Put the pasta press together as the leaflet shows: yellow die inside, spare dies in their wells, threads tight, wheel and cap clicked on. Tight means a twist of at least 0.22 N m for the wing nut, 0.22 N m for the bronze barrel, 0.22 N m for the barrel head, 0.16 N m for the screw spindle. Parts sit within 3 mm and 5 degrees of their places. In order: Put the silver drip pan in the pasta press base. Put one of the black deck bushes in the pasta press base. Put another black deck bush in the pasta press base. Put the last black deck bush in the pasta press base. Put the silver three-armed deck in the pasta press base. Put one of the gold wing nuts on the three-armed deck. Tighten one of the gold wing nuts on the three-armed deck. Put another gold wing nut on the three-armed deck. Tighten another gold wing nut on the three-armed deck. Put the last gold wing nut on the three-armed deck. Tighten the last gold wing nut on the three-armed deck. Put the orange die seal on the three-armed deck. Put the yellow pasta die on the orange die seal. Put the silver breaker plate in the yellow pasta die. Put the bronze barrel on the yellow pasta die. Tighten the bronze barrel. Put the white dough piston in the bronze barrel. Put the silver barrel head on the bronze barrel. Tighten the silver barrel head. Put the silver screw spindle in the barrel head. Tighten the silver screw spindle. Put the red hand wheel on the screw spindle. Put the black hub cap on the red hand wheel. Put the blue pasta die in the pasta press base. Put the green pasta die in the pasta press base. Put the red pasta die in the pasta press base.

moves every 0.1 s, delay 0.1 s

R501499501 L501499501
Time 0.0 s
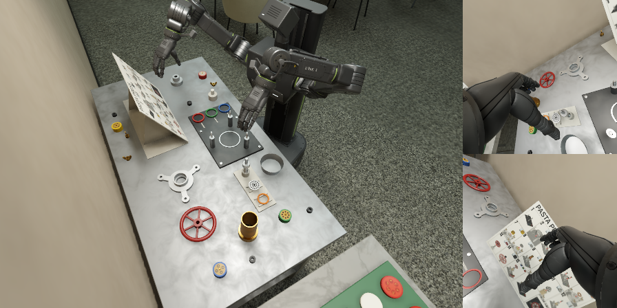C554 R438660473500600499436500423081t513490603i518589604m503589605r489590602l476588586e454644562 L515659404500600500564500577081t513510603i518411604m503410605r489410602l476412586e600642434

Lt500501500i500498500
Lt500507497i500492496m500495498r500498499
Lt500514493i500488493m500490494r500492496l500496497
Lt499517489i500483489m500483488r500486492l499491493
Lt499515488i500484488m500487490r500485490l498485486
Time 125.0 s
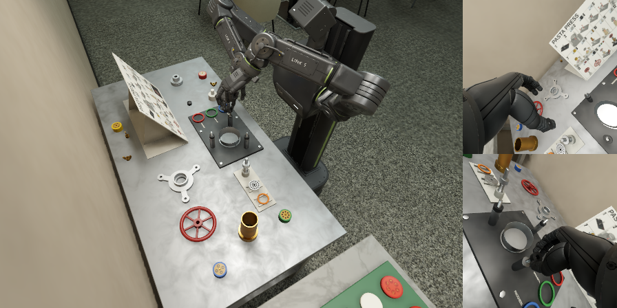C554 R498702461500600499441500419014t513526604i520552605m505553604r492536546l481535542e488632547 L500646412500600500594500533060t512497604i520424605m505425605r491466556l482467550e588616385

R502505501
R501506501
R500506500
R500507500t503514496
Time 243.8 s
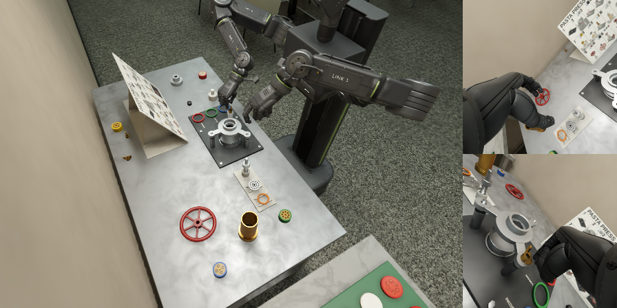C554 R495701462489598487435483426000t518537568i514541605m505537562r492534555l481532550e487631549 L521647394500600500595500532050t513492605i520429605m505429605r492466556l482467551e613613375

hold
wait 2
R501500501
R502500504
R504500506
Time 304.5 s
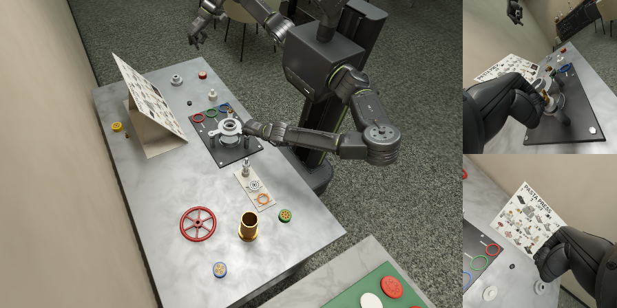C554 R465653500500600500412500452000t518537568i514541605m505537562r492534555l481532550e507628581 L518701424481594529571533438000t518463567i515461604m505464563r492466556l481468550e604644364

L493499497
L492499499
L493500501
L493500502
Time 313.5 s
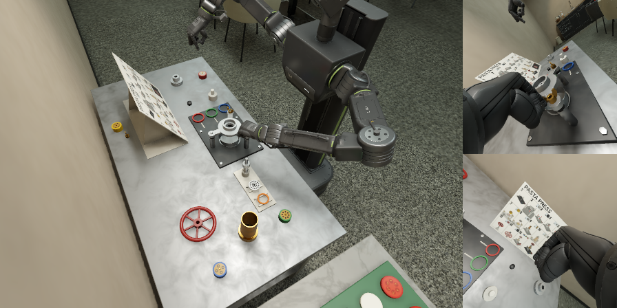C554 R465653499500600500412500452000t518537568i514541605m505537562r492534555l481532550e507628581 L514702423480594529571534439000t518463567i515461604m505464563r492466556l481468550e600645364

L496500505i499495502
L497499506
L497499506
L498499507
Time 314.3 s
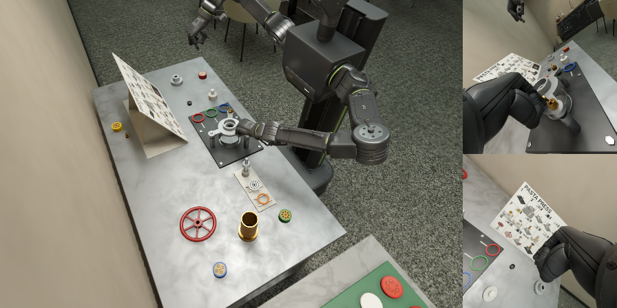C554 R465653499500600500412500452000t518537568i514541605m505537562r492534555l481532550e507628581 L512702426480594529572534439000t518463567i514459605m505464563r492466556l481468550e597643364

L502500507i499497501
L503500507
L504500506i499499500e496494502
L505500505i500501500e498494502
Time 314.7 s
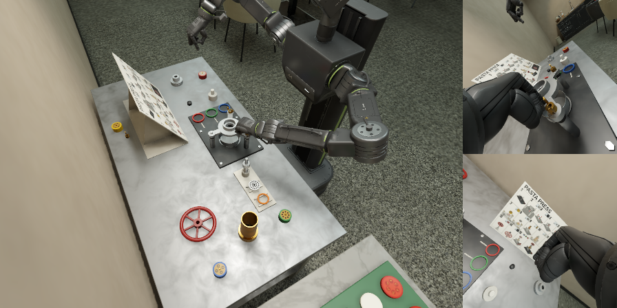C554 R465653500500600500412500452000t518537568i514541605m505537562r492534555l481532550e507628581 L512702428480594529572534439000t518463567i514456606m505464563r492466556l481468550e596642365

L506500505e499495501
L507500504i500501499e500496501
L507500504i500502499
L507500503i500501500
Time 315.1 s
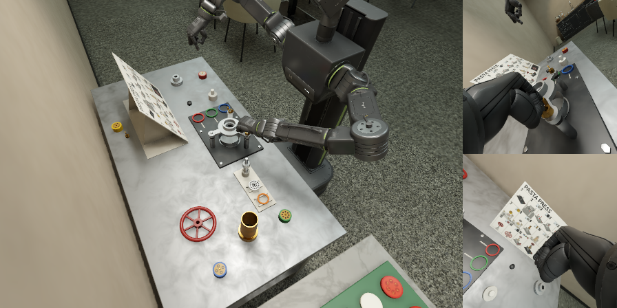C554 R465653500500600500412500452000t518537568i514541605m505537562r492534555l481532550e507628581 L513702429480594529572534439000t518463567i514457606m505464563r492466556l481468550e595640365

L507500502i500502500
L507500502i500503499
L508500501i500503499
L508499500i501505498
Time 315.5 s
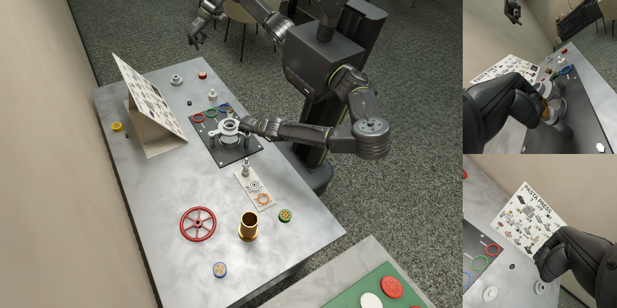C554 R465653500500600500412500452000t518537568i514541605m505537562r492534555l481532550e507628581 L515702430480594529572534439000t518463567i514457606m505464563r492466556l481468550e596639365

L508500499
L507500498
L507500497
L507500496i500502499
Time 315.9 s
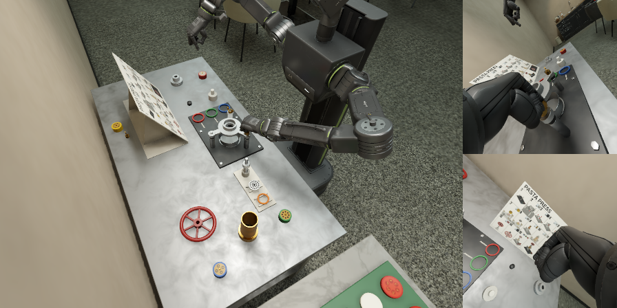C554 R465653500500600500412500452000t518537568i514541605m505537562r492534555l481532550e507628581 L517702430480594529571534439000t518463567i514459605m505464563r492466556l481468550e598639365

L507500495
L506500495
L505500494
L503500493
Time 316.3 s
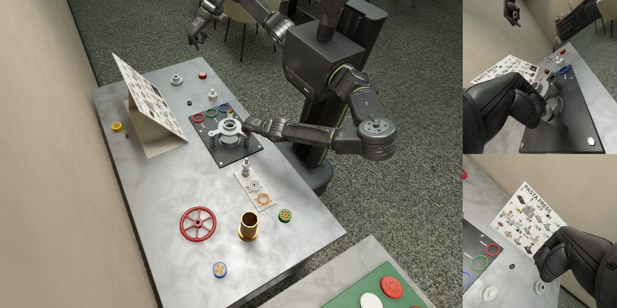C554 R465653500500600500412500452000t518537568i514541605m505537562r492534555l481532550e507628581 L519702429480594529571534439000t518463567i514460604m505464563r492466556l481468550e600640365

L502500493
L501499493
L501499492i500501500
L500499492
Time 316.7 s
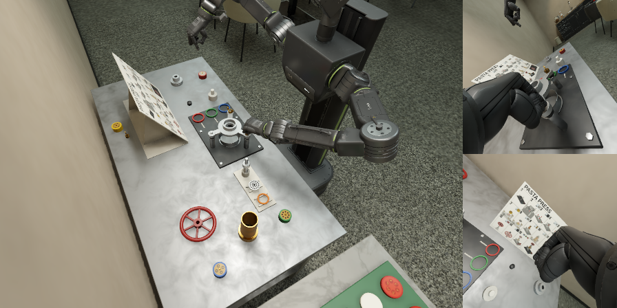C554 R465653500500600500412500452000t518537568i514541605m505537562r492534555l481532550e507628581 L519702427481594529571534438000t518463567i515461604m505464563r492466556l481468550e602641364

L500500493
L499500493
L498500493i500501500
L497500493
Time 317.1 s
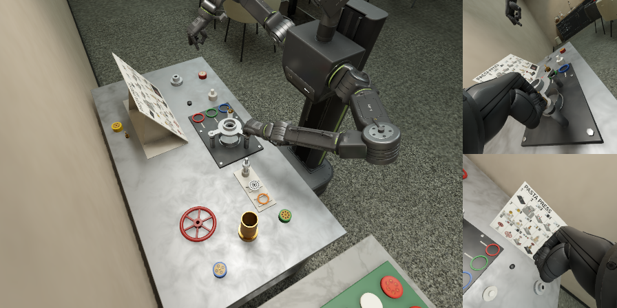C554 R465653500500600500412500452000t518537568i514541605m505537562r492534555l481532550e507628581 L519702426481594529571534438000t518463567i515461604m505464563r492466556l481468550e603643364

L496500494
L495500495
L495499496
L494499497500500500500
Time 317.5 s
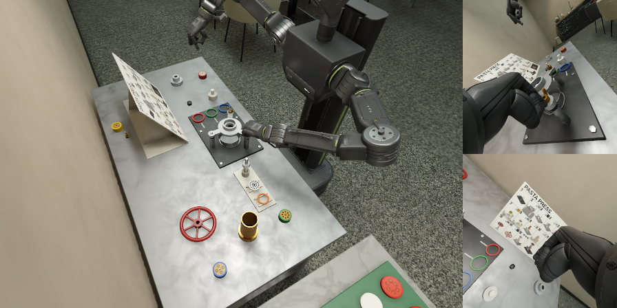C554 R465653500500600500412500452000t518537568i514541605m505537562r492534555l481532550e507628581 L518702424481594529571534439000t518463567i515463604m505464563r492466556l481468550e603645363

L494499498
L494499499
L494499500
L494499500i499498501
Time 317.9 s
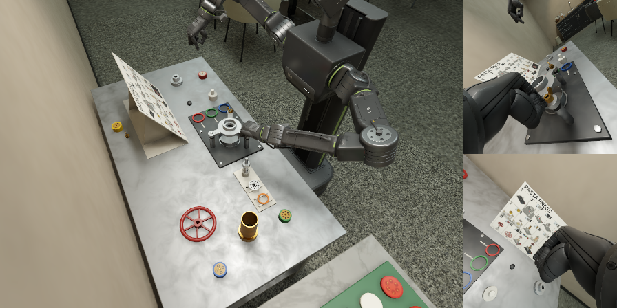C554 R465653500500600500412500452000t518537568i514541605m505537562r492534555l481532550e507628581 L516702423481594529571533439000t518463567i515463603m505464563r492466556l481468550e602645363

L494500501
L495500502i499497501
Li499495502
L499500501i499494502
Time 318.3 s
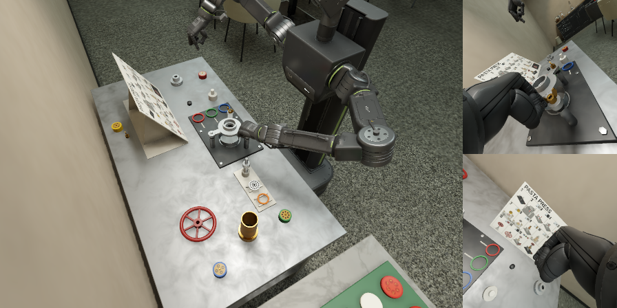C554 R465653500500600500412500452000t518537568i514541605m505537562r492534555l481532550e507628581 L514702423481594529571534439000t518463567i515464603m505464563r492466556l481468550e600645364

Li498493502
hold
hold
L501499502
L501500503i498494502
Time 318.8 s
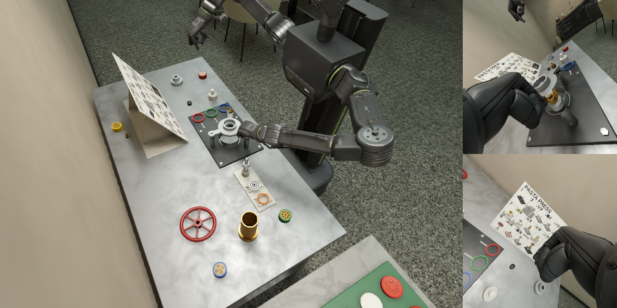C554 R465653499500600500412500452000t518537568i514541605m505537562r492534555l481532550e507628581 L514702423481594529571534439000t518463567i515462604m505464563r492466556l481468550e600645364

L500500505
L499500505i498493502
L498500506
L497500506
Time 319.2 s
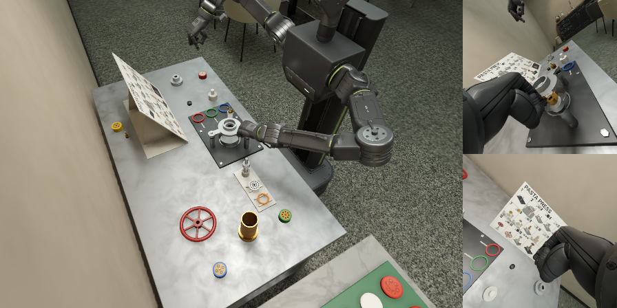C554 R465653499500600500412500452000t518537568i514541605m505537562r492534555l481532550e507628581 L514702424481594529572534439000t518463567i514459605m505464563r492466556l481468550e599645364

L496499505
L497499505
L497500505i499496501
L498500506
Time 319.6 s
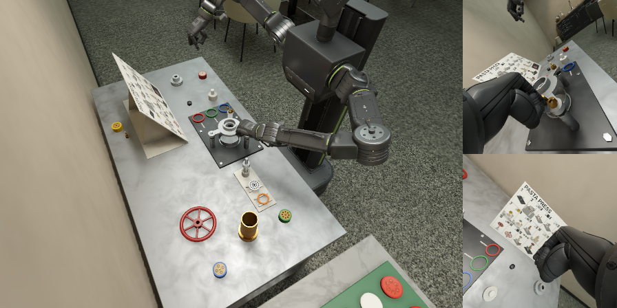C554 R465653499500600500412500452000t518537568i514541605m505537562r492534555l481532550e507628581 L512702425481594529571533439000t518463567i514458605m505464563r492466556l481468550e597644364

L499500507i499497501e492495502
L500500507i499498501e493494502
L500500507e494494502
L501500507e495495502
